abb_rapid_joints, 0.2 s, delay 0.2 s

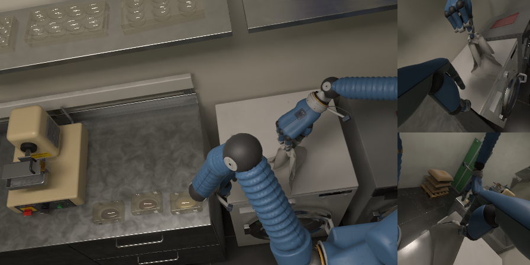R joints 121 -2 47 78 12 -46 -92, 563 218 247, -6 16 -99, -37 92 17, 0, tips 27 58 199, 31 84 201, 11 72 101, -19 69 90. L joints 147 14 -43 128 -93 51 26, 459 489 160, 4 -3 -100, -84 54 -4, 25, tips 27 -39 198, 28 -110 200, 11 -70 119, -18 -65 106. Torso joints 321. Camera -227 442 1847, 50 8 -86, -9 -99 -14
T_ROB_R: MoveAbsJ [121.4,-2.3,47.0,78.1,12.0,-46.5,-91.6], vmax, fine, tool0;
T_ROB_R: g_MoveTo 0.0;
T_ROB_R: Set_thumb [26.7,58.4,198.7];
T_ROB_R: Set_index [30.8,84.2,200.6];
T_ROB_R: Set_middle [10.8,72.0,101.3];
T_ROB_R: Set_ring [-18.6,68.9,89.9];
T_ROB_L: MoveAbsJ [146.9,14.2,-42.5,128.4,-92.9,50.6,26.5], vmax, fine, tool0;
T_ROB_L: g_MoveTo 24.8;
T_ROB_L: Set_thumb [26.7,-39.2,197.6];
T_ROB_L: Set_index [28.0,-109.7,199.6];
T_ROB_L: Set_middle [11.0,-70.0,119.4];
T_ROB_L: Set_ring [-18.4,-64.6,106.4];
Set_torso [321.0];

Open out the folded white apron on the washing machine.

T_ROB_R: MoveAbsJ [123.4,3.8,50.9,76.3,15.7,-51.3,-90.5], vmax, fine, tool0;
T_ROB_R: Set_thumb [27.5,68.7,196.0];
T_ROB_R: Set_index [32.5,72.8,197.4];
T_ROB_R: Set_middle [10.8,72.0,101.2];
T_ROB_R: Set_ring [-19.3,68.4,89.9];
T_ROB_L: MoveAbsJ [146.9,14.2,-42.5,128.5,-92.8,50.5,26.3], vmax, fine, tool0;
T_ROB_L: g_MoveTo 25.2;
T_ROB_L: Set_thumb [26.6,-38.8,197.7];
T_ROB_L: Set_index [27.8,-110.1,199.5];
T_ROB_L: Set_middle [10.9,-69.9,119.5];
T_ROB_L: Set_ring [-18.4,-64.6,106.5];
